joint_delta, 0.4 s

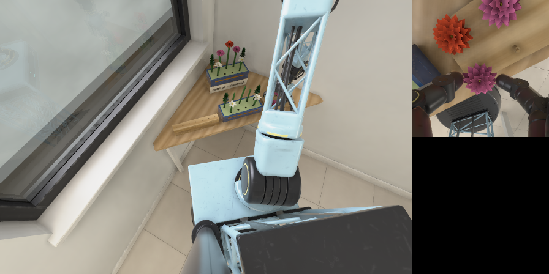R joints 13 44 -24 115 33 27 53, 552 -325 847, -1 -3 -100, -42 -91 3, 46, tips 0 -36 176, 30 108 170, 0 33 178, -30 108 169. Torso joints 538. Camera 1 193 1667, 42 -7 -90, -16 -99 0

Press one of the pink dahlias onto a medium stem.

R435422433524454565559485t500511497i500501500m500483495r500486507
